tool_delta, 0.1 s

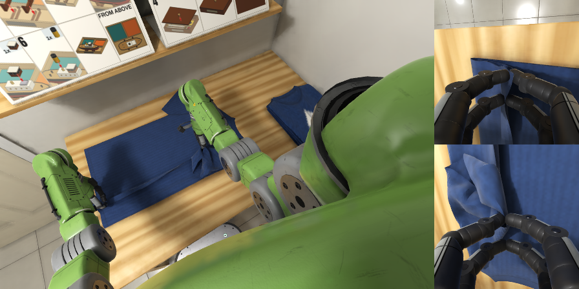R -48 792 417, 14 95 -28, -44 31 84, 0, tips 18 -9 144, 18 6 144, -18 4 143, -18 -6 143. L -448 812 163, 14 95 -28, -44 31 84, 0, tips 18 9 145, 18 -4 142, -18 -9 144, -18 6 143. Base. Camera 1661, 0 89 46, 100 0 0

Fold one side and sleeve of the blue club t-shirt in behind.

R500498500499500500500t500523486i500468478m500471480r500531479 L500498500499500500500t500477486i500528481m500533479r500468479 B500500500
